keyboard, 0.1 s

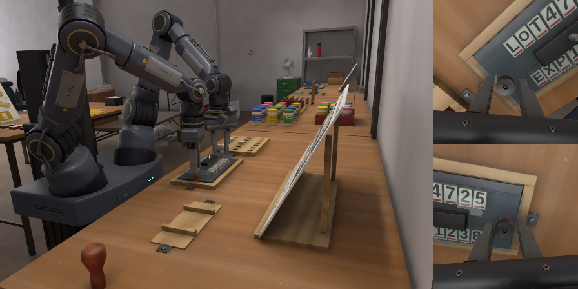R -75 307 900, 0 100 0, -14 0 -99, 32. L 2 307 1082, 0 100 0, -93 0 -38, 33. Base. Camera 361, -1 26 97, 100 4 0

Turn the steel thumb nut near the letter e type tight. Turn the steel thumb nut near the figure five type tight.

R> x16 L> x20
